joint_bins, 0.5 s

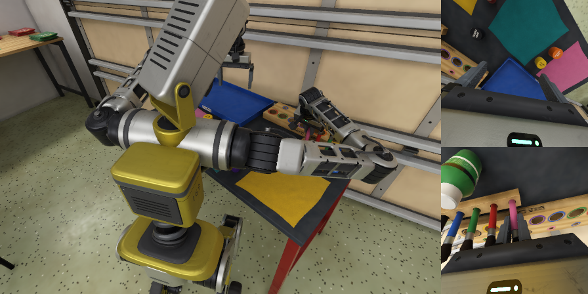R joints 48 71 -45 115 58 -89 65, 455 -381 81, 37 -20 -91, 48 88 0, 14. L joints 107 -3 -79 60 -80 107 -114, 462 -56 255, 0 0 -100, 0 100 0, 110. Torso joints 253. Base. Camera -349 -238 648, 72 22 -66, 27 -96 -3

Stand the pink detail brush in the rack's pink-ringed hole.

155 107 133 107 132 103 108 23 128 128 128 128 128 128 128 255 128 128 128 128
